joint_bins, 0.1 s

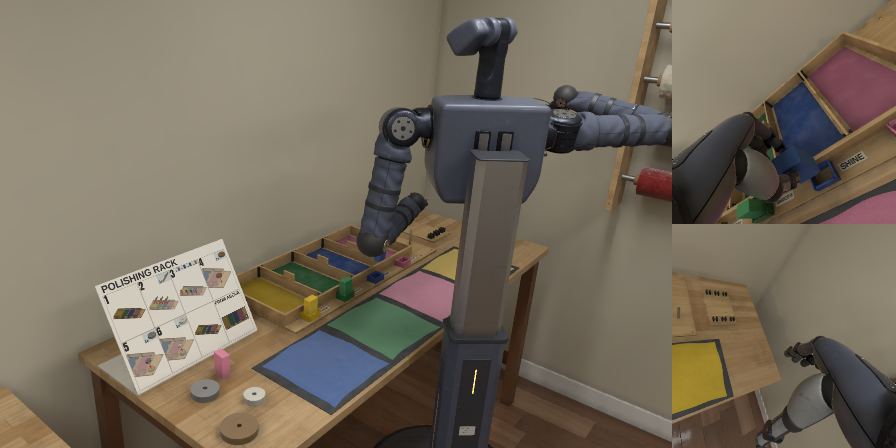R joints 101 88 -89 137 -109 74 -129, 421 -322 497, 0 0 -100, 100 0 0, 96, tips 15 -12 123, 21 106 124, 4 106 125, -13 107 122, -28 104 102. L joints -10 12 -30 112 -37 -92 77, 378 205 151, 2 10 -99, -66 -74 -9, 11, tips 16 -28 124, 16 -63 126, 7 -45 62, -11 -43 56, -22 -42 51. Torso joints 942. Base. Camera -1539 505 1009, 92 -7 -38, -6 -100 4

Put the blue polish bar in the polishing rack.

128 128 128 127 128 128 127 255 128 128 128 128 128 128 128 128 128 128 128 128 128 128 128 129 128 127 121 128 132 133 0 128 128 128 128 128 128 128 128 128 128 128 128 128 128 128 128 128 128 128
